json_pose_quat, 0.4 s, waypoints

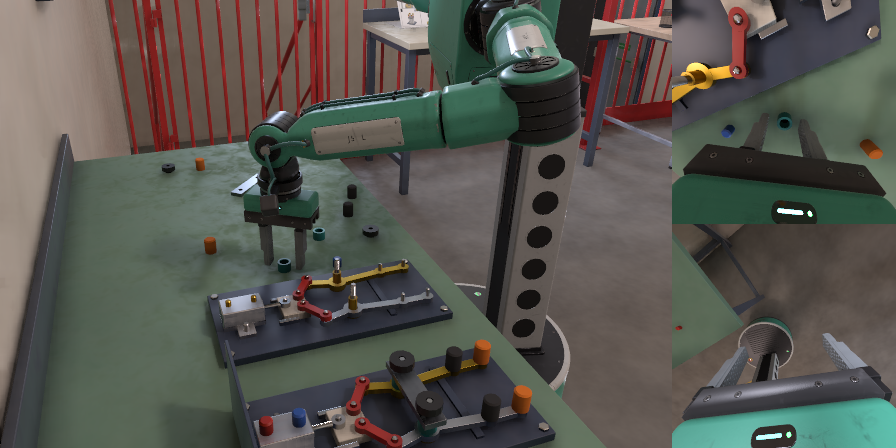R 456 -321 1143, -1 0 -100, -9 -100 0, 110. L 508 536 881, 0 0 -100, 95 -32 0, 44. Base. Camera 471 1393 1397, -5 -88 -47, -100 6 0
{"right": {"position": [0.456, -0.321, 1.143], "rotation": [0.001, -0.999, 0.045, 0.003], "gripper": 0.110}, "left": {"position": [0.508, 0.536, 0.881], "rotation": [0.000, 0.812, 0.584, -0.003], "gripper": 0.044}, "base": [0.000, 0.000, 0.000]}

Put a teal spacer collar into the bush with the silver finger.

{"right": {"position": [0.456, -0.321, 1.144], "rotation": [0.001, -0.999, 0.039, 0.003]}, "left": {"position": [0.508, 0.537, 0.877], "rotation": [0.001, 0.812, 0.584, -0.001], "gripper": 0.000}, "base": [0.000, 0.001, 0.000]}
